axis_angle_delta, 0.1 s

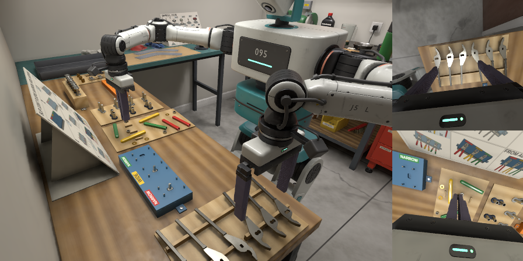R 516 -290 90, 0 0 -100, 8 -100 0, 4. L 420 288 108, -1 0 -100, 100 -1 -1, 128. Base. Camera 763 508 521, -50 -69 -53, -81 58 1

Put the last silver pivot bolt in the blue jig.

right position: 0.7 5.4 0.0; rotation: 0.23 -0.14 -0.96 2.1; gripper: 0.0
left position: 0.0 0.0 0.0; rotation: -0.97 -0.23 0.08 0.1
base: 0.0 0.0 0.0
